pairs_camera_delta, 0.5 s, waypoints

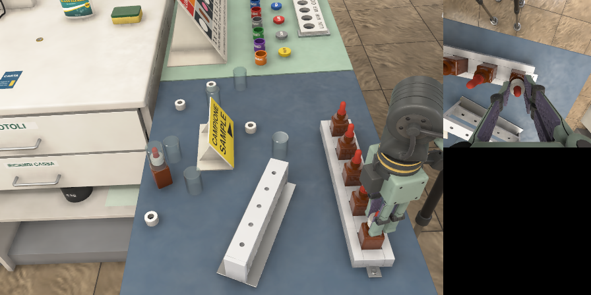R 273 122 712, 7 70 71, 22 69 -69, 25. Base. Camera 715, -8 -70 -71

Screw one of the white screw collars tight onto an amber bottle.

position x=+1 y=+2 z=+1 rotation rx=+1.2 ry=+14.7 rz=+14.2 grip=-3 | base forward=+0 left=+0 turn_left=+0.0
